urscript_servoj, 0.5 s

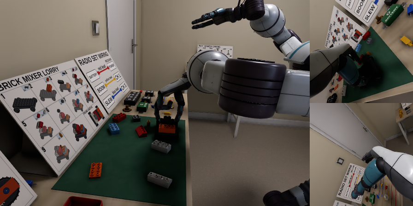R joints 112 120 -35 143 -115 75 -23, 482 -539 450, 97 7 -25, 1 -98 -22, 119, tips 21 -14 152, 30 130 154, 6 130 155. L joints 131 -3 -95 97 52 -109 78, 674 -228 63, 12 44 -89, -99 14 -6, 39, tips 20 -18 153, 21 -99 155, 9 -55 89. Torso joints 267. Base. Camera 825 539 414, -11 -93 -35, -99 11 4
servoj([1.9527, 2.0894, -0.6153, 2.4899, -2.0056, 1.3165, -0.4040]) # right
rq_move(0) # right
set_thumb([0.021, -0.014, 0.152]) # right
set_index([0.030, 0.130, 0.154]) # right
set_middle([0.006, 0.130, 0.155]) # right
servoj([2.2828, -0.0584, -1.6534, 1.6918, 0.9019, -1.8980, 1.3678]) # left
rq_move(172) # left
set_thumb([0.020, -0.018, 0.153]) # left
set_index([0.021, -0.099, 0.155]) # left
set_middle([0.009, -0.055, 0.089]) # left
set_torso([0.267])
set_base([0.000, 0.000, 0.0000])

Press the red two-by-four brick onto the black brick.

servoj([1.9512, 2.0882, -0.6162, 2.4910, -2.0078, 1.3173, -0.4022]) # right
servoj([2.3281, 0.0174, -1.6313, 1.7063, 0.8619, -1.6045, 1.0270]) # left
rq_move(126) # left
set_thumb([0.021, -0.002, 0.153]) # left
set_index([0.021, -0.113, 0.155]) # left
set_middle([0.009, -0.054, 0.093]) # left
set_base([0.000, 0.000, -0.0001])
